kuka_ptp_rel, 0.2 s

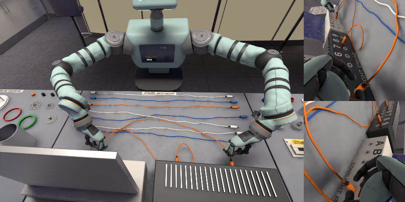R joints 78 64 -54 91 101 -72 -20, 633 -220 73, 38 -28 -88, 29 94 -18, 11, tips 14 22 90, 15 56 91, 6 37 61. L joints 76 76 -58 81 132 -64 -54, 628 316 73, 36 8 -93, -21 98 0, 11, tips 14 -22 91, 15 -56 91, 5 -36 62. Torso joints 178. Base. Camera 857 60 634, -65 -10 -75, -8 99 -6

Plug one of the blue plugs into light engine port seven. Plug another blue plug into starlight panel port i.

R: PTP_REL {A1 -0.67, A2 2.80, A3 -0.69, A4 4.27, A5 -5.36, A6 1.16, A7 10.01}
R: GRIP(11.8)
L: PTP_REL {A1 0.34, A2 3.16, A3 -1.78, A4 4.84, A5 -6.17, A6 4.88, A7 8.49}
L: GRIP(11.9)
